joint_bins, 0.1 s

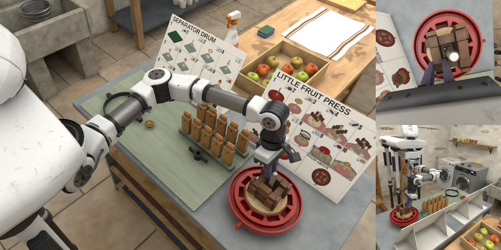R joints -14 91 82 93 85 85 13, 698 -338 147, -1 -23 -97, -100 3 0, 19. Torso joints 683. Base. Camera 157 -489 931, 48 45 -75, 70 -71 2

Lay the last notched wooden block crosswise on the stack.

128 128 128 128 128 128 128 86 128 128 128 128
